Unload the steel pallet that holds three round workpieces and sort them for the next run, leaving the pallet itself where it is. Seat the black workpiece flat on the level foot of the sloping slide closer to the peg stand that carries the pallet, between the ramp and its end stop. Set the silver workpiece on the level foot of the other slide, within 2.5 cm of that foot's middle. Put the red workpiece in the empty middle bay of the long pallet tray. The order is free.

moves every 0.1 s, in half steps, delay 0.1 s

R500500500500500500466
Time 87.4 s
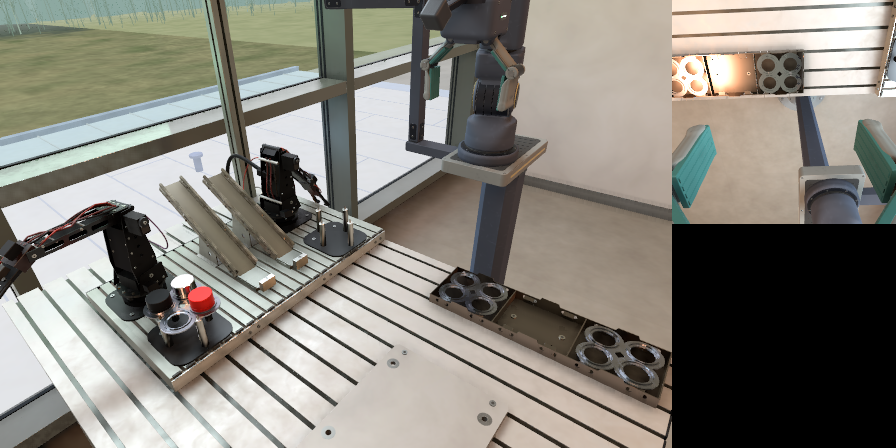C531 R542542396500600500425500567096e574482464

R490504499498502502500
R474510498496502504500
R450522496493504507500
R421534494491508509500
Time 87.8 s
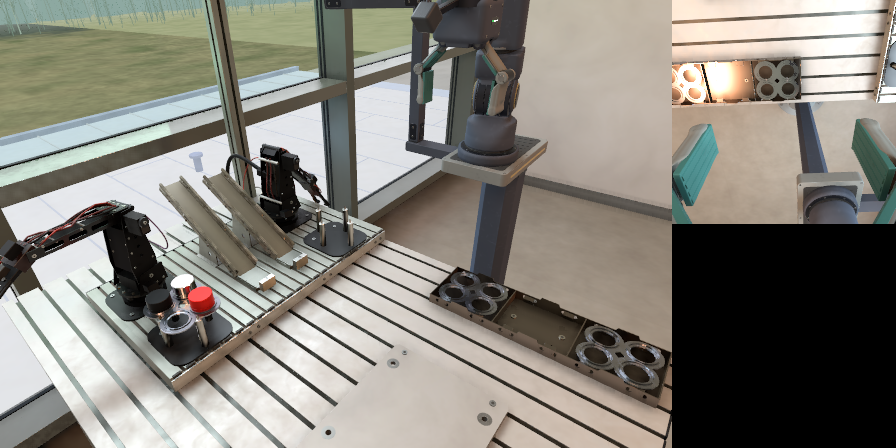C531 R536545396497600497427500568087e573483463

R405540494489508511500
R399540492489506511500
R397540492489508511500
R397540492489508511500
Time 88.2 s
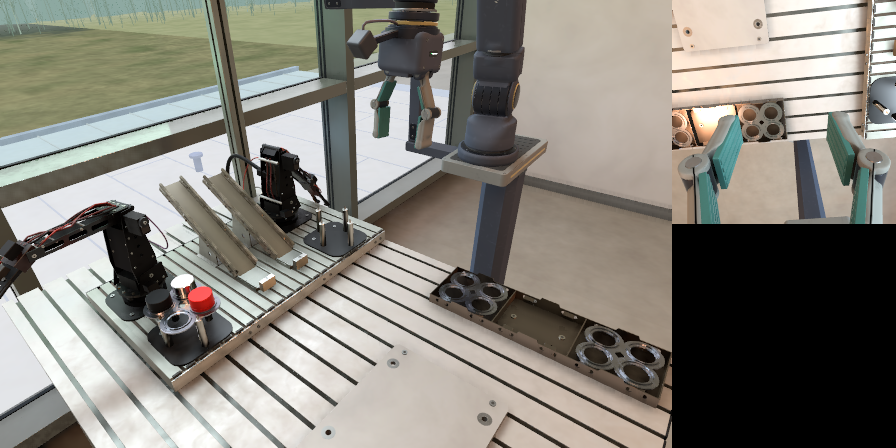C531 R514554394490599490431500572062e567485457

R397542492489508513500
R397542492489508513500
R397540492489508513500
R397540492489506513500
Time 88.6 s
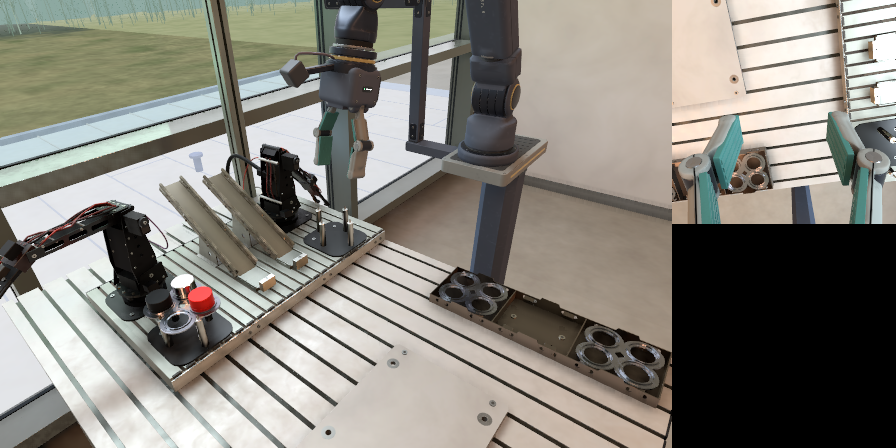C531 R492563393481597483435500576062e556490451

R397542492489506513500
R397542492489508513500
R399542490489508515500
R399542490491508515500
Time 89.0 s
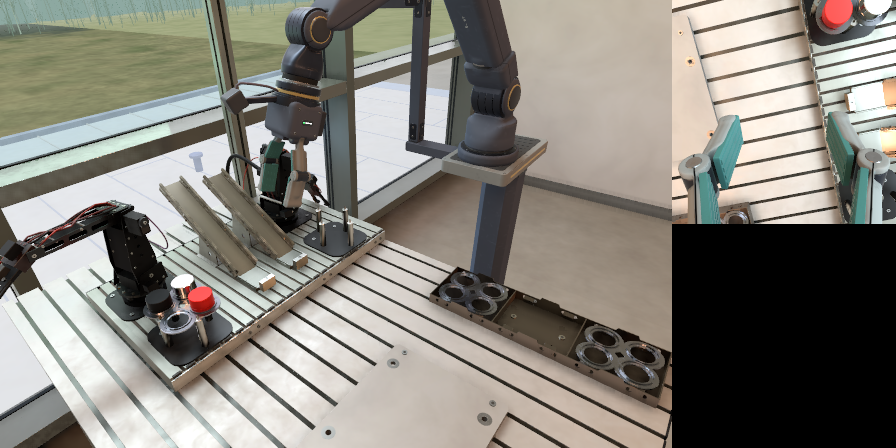C531 R469573391471593477439500580062e544499445

R399542492491508513500
R397544492489508513500
R399546492489508515500
R401548492491506515500
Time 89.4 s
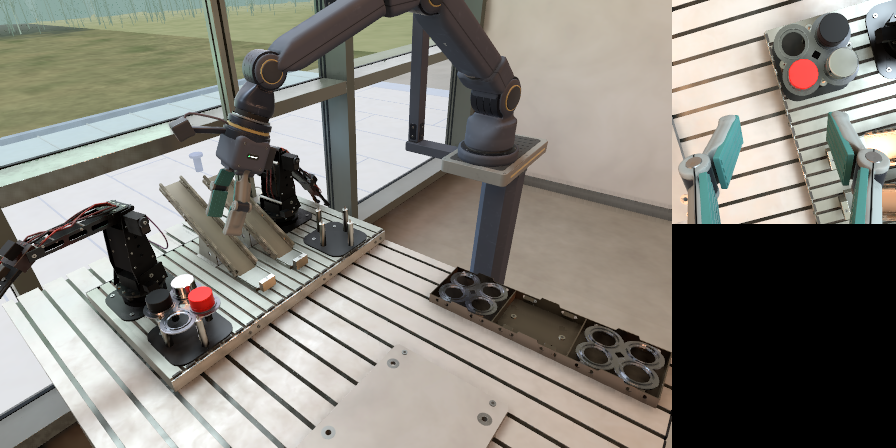C531 R447583390461588474444500583062e530512441

R403552492491506515500
R405556492491508515500
R413558491491508515500
R425560492491508515500
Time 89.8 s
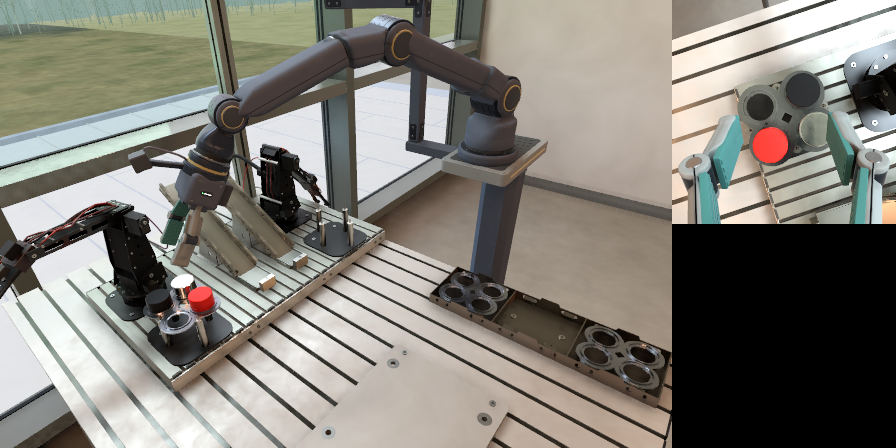C531 R426595388451582471449500586062e518532439

R447554494491506513500
R472540496493506511500
R488522497495504508500
hold
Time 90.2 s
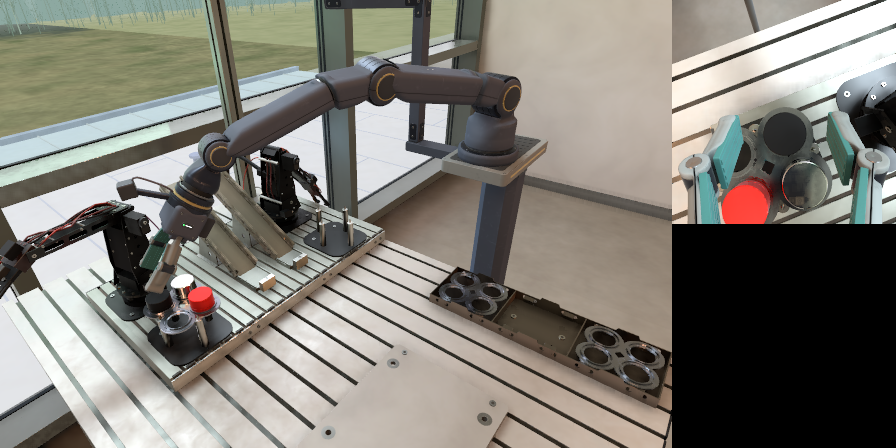C531 R418604388444577470453500588062e515543439

hold
hold
R500502500
R500510500
R502520500
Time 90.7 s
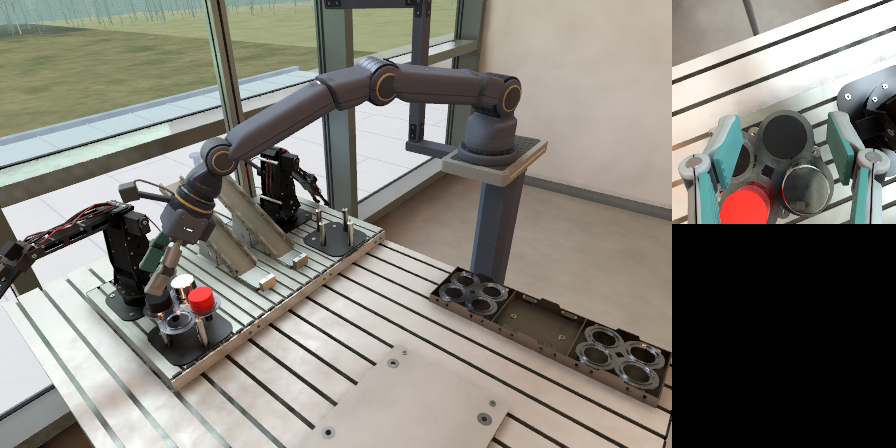C531 R418605387443576469453500588062e515543439

R502532500
R500540500
R500532500502500500500
R500518500
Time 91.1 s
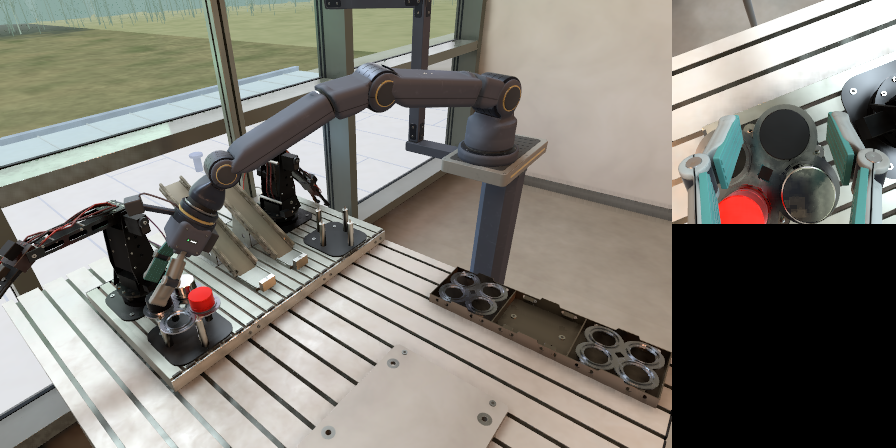C531 R419612388444577470453500588062e514547438

R500510500
hold
hold
R500498500500500500460
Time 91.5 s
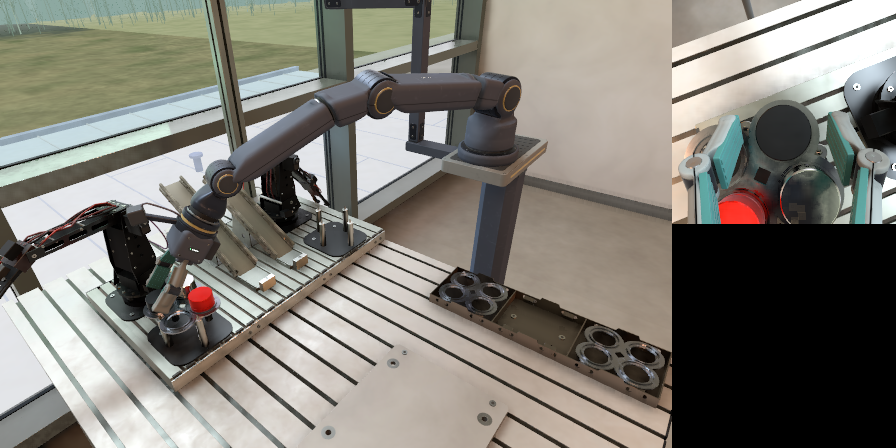C531 R418614388443577470453499588062e514548438

R500498500500500500460
R500500500500500500460
hold
R500500500500500500460
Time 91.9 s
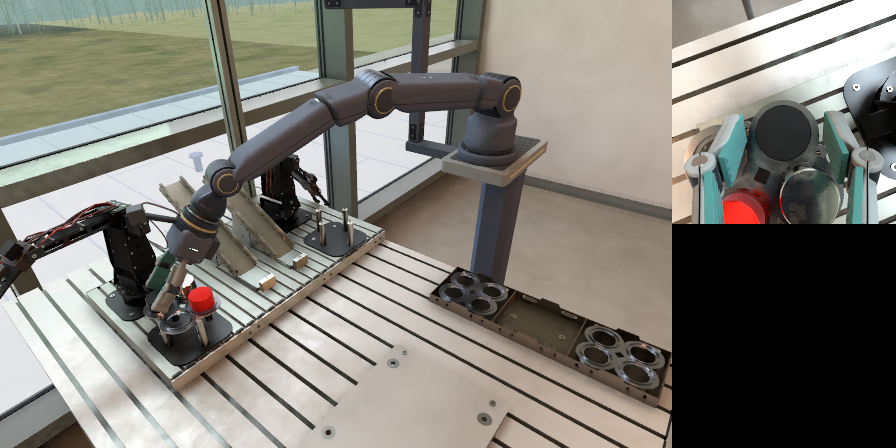C531 R418614388444577470453499588049e514548438

R500500500500500500460
R500500500500500500460
hold
hold
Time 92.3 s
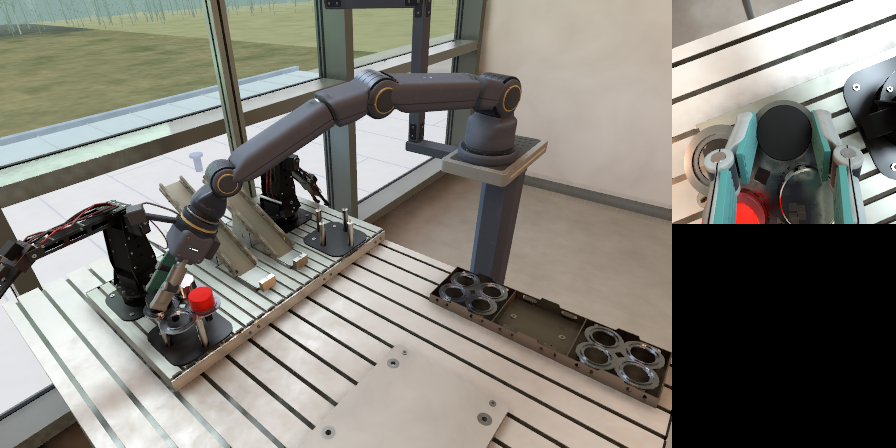C531 R418614388443577470453499588039e514548438

hold
R500488500
R502474500500502500500
R506456505500510500500
R513444513500518500500
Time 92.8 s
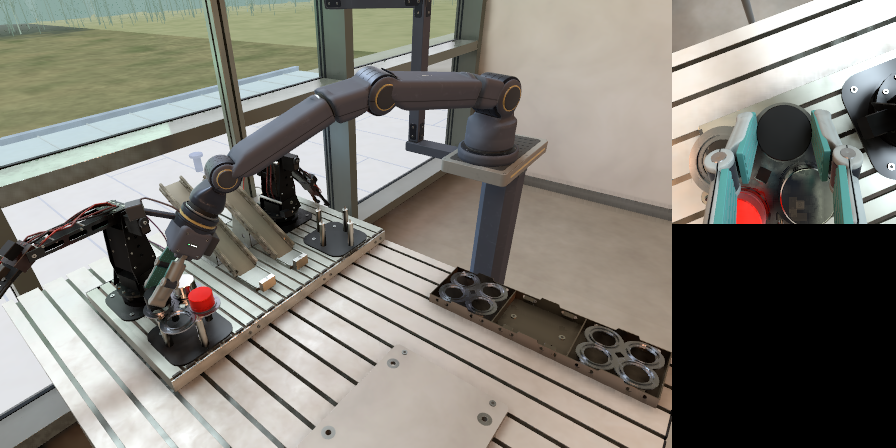C531 R419610388443577471454500589039e515543437

R529450532500526500500
R546466550500532500500
R557486562500534500500
R559504563502536498500
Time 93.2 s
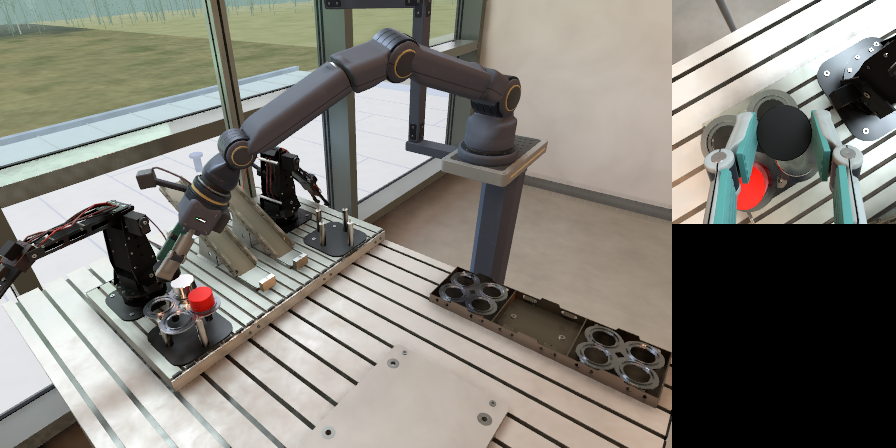C531 R427600396438576482473500596039e527525432

R559514563502536498500
R559520563500536500500
R557528562500536500500
R555536558502536498500
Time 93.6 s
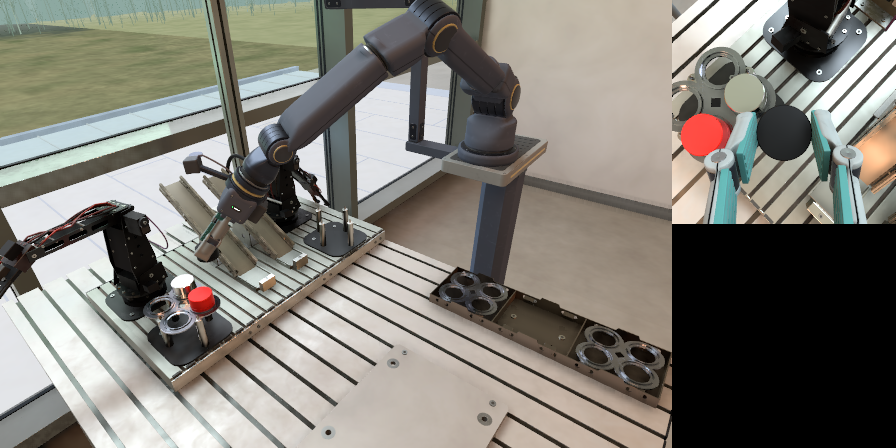C531 R440603410435576499500501600039e539520424

R550548552502536498500
R544558547502536500500
R531560534502534500500
R518554519500534500500
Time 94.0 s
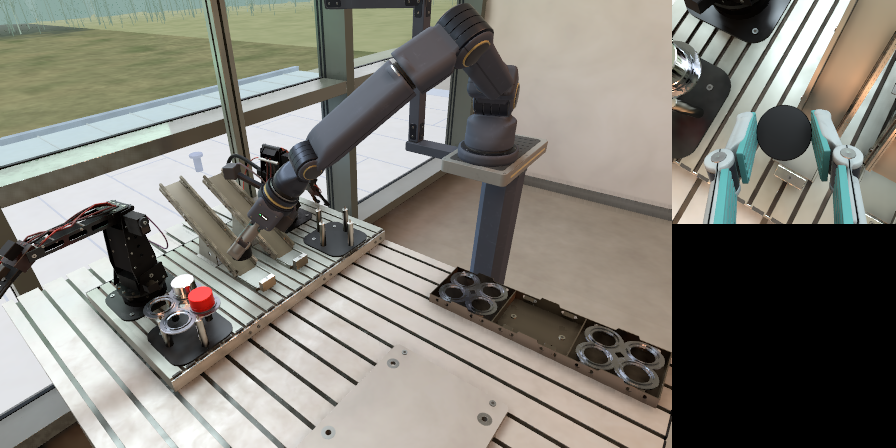C531 R450614421438577517527500596039e547529414

R509540507500530500500
R504526504502522500500
R502512502
R500504500500502500500
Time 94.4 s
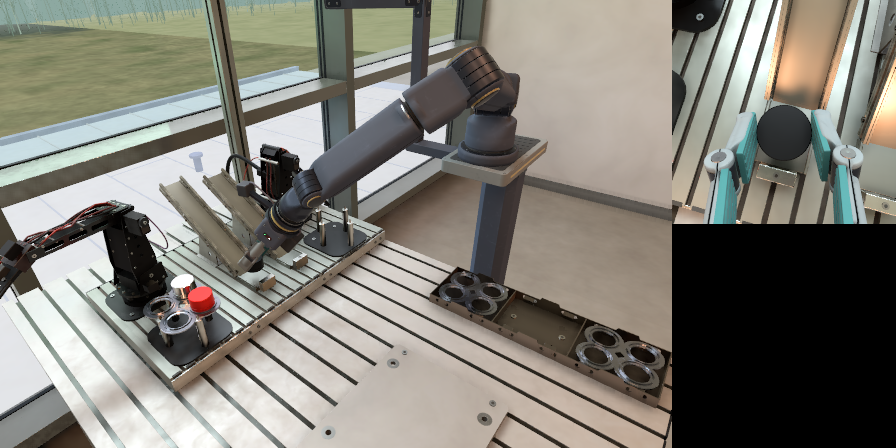C531 R452622423443576529545500589039e548539409

R500500500
hold
hold
R500508500
R500516500
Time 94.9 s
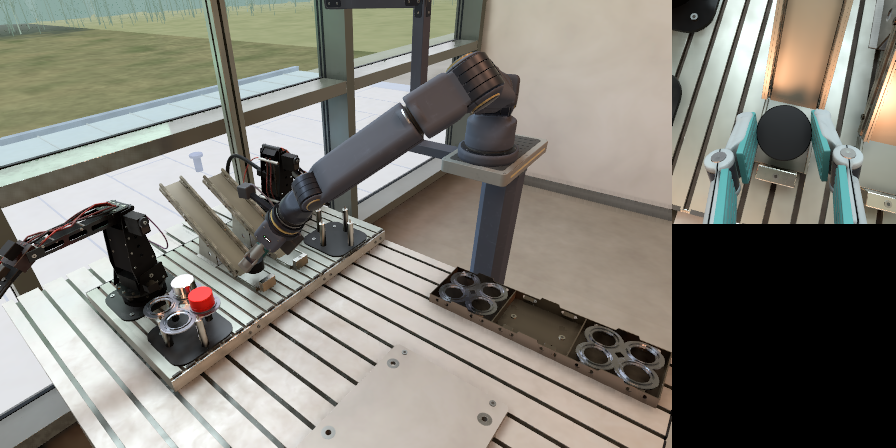C531 R452623423443577529545500589039e548539409

R500522502
R500524502
R500518500
R500510500
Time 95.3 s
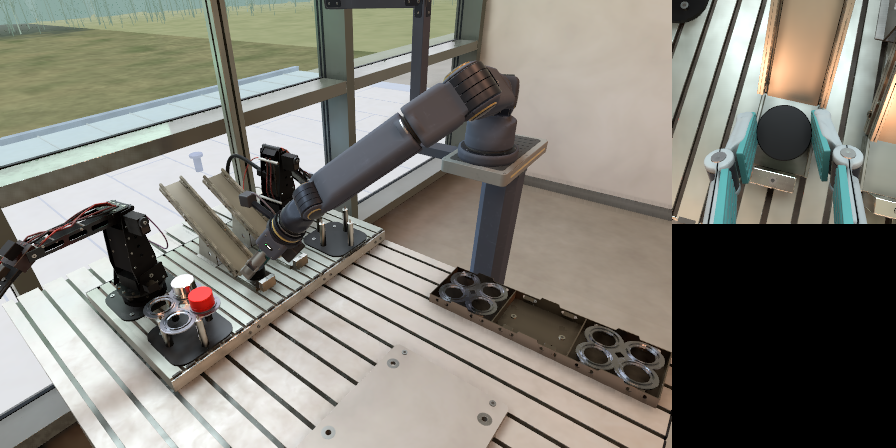C531 R452627423442576529545500589039e547542409

R500506500
hold
hold
R500502500500500500523
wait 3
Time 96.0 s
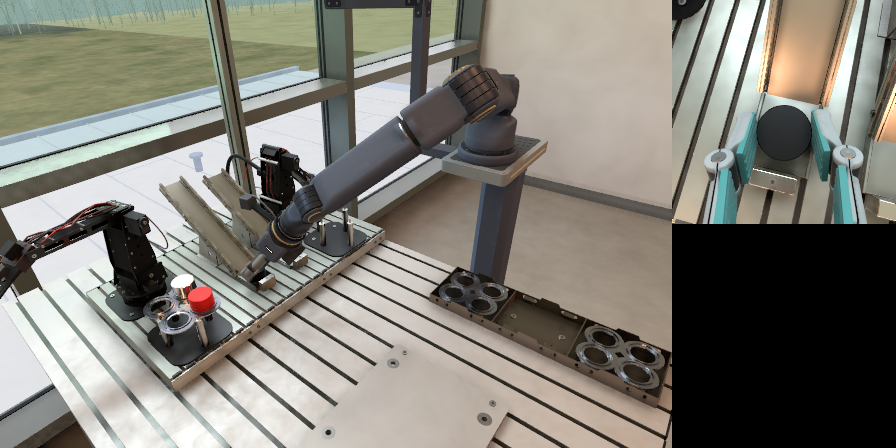C531 R452628423443576529545500589039e547543409

hold
hold
hold
hold
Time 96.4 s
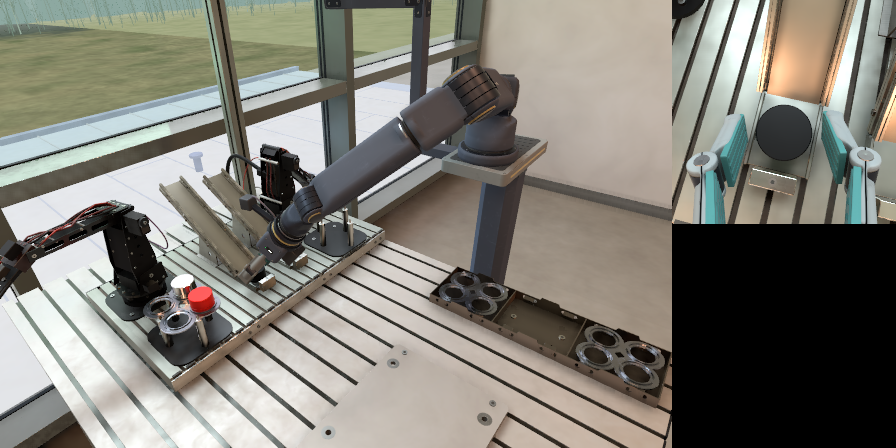C531 R452628423443576529545500589062e547543409

hold
hold
R500482500
R498460498
R487438485498494498500
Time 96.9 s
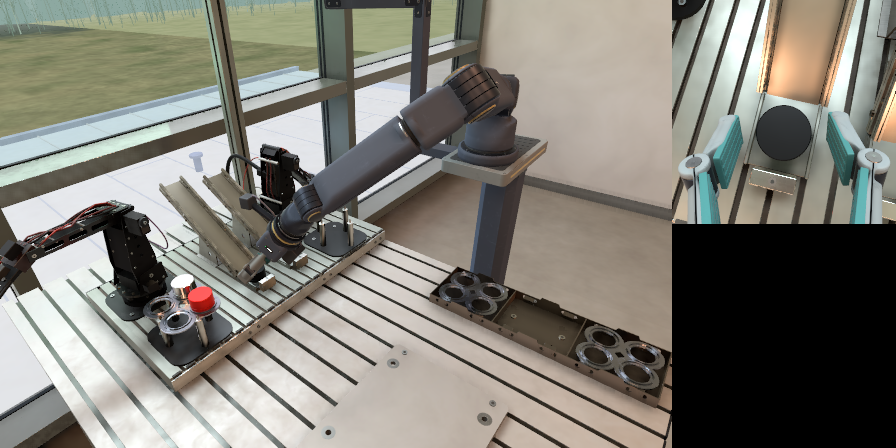C531 R452625423443576529545500589062e547540409

R472420470498488496500
R454422454498484494500
R441434441498480494500
R434444433498478494500
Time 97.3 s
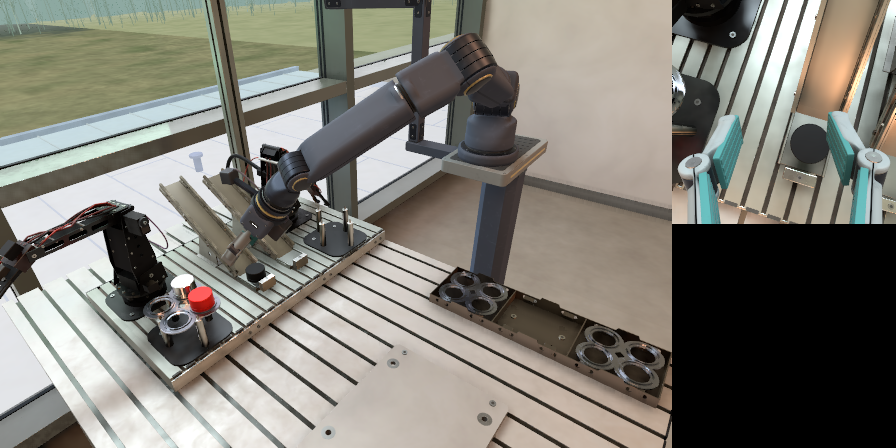C531 R444609415443579522536500593062e542532416

R432454429498478494500
R436472433498480496500
R443492440498480496500
R463512461498482496500
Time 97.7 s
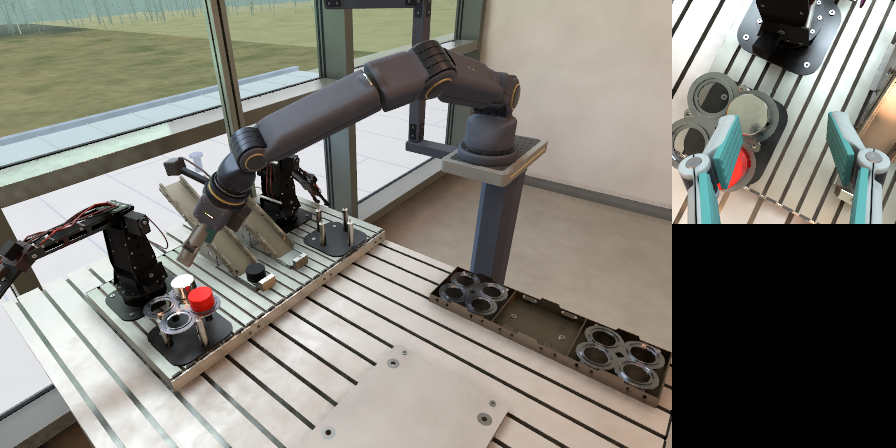C531 R430601400444582512521500598062e527541423

R482524481498484496500
R493520493
hold
hold
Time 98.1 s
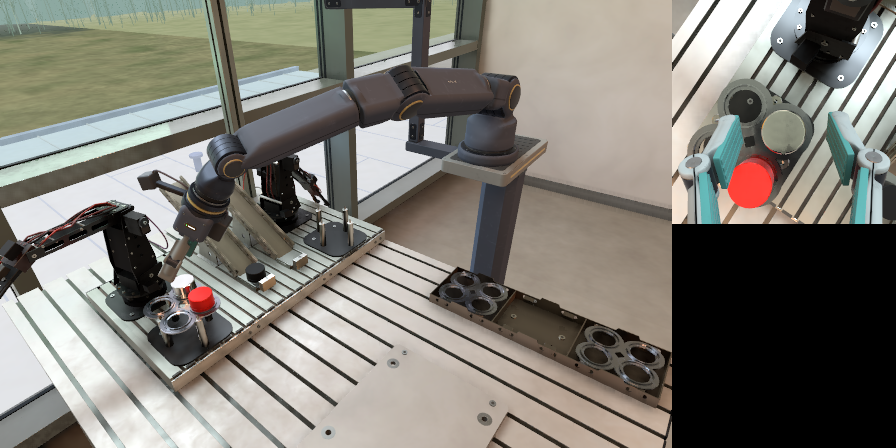C531 R426604396445583506512500599062e524545425

hold
R502510498
R502522498
R502536498502498500500
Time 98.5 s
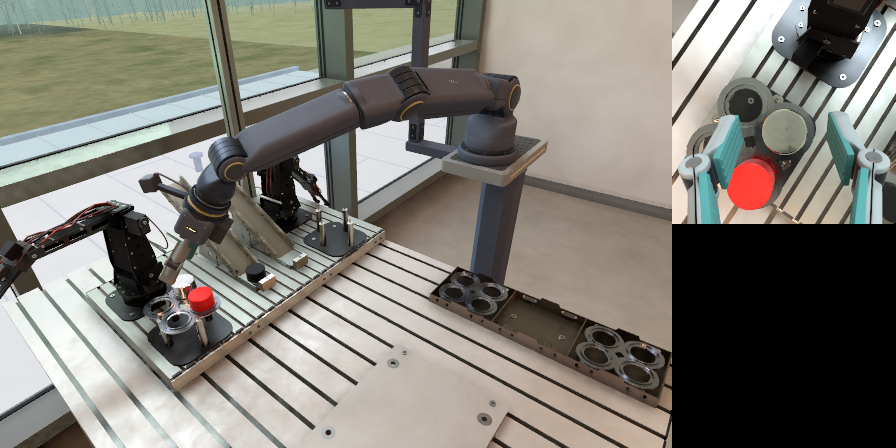C531 R426606396445583506512501599062e524546425

R500540498
R500532498
R500520502
R500510500
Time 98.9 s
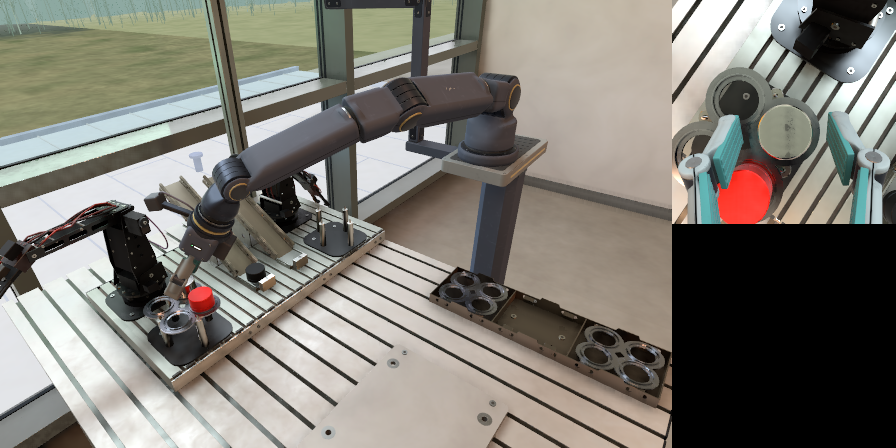C531 R426613396445583507511500599062e523550425

hold
R500500500
R500498502500500500460
R500500500500500500460
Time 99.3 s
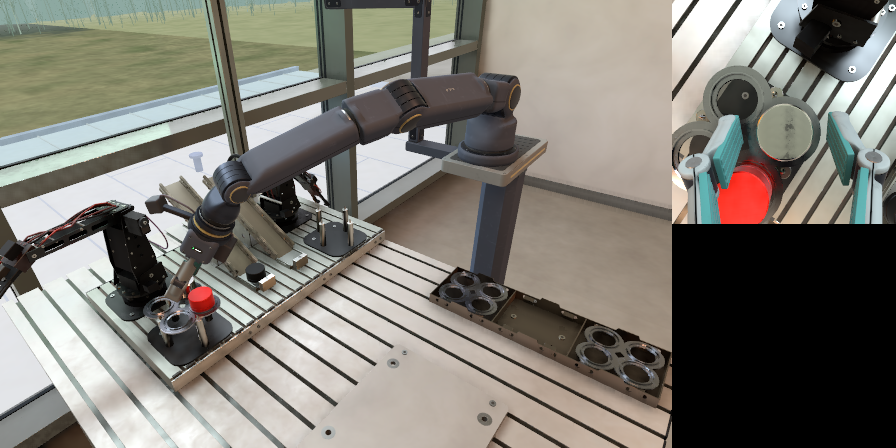C531 R426614396445583506511500599062e523550425

R500500498500500500460
R500500500
R500500502500500500460
R500500500500500500460
